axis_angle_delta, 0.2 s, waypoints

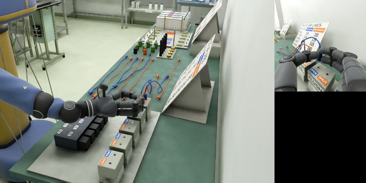R 989 -453 138, 77 64 -3, 64 -77 1, 2, tips 0 -15 159, 15 7 161, -15 13 161. Camera 1177 -1232 622, -22 84 -49, 97 26 2

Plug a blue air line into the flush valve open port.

position: 0.0 0.1 -0.3; rotation: 0.54 -0.84 -0.04 1.0; gripper: 0.0; thumb: 0.0 1.8 -1.2; index: 0.0 -1.6 -1.0; middle: 0.0 -1.6 -0.9
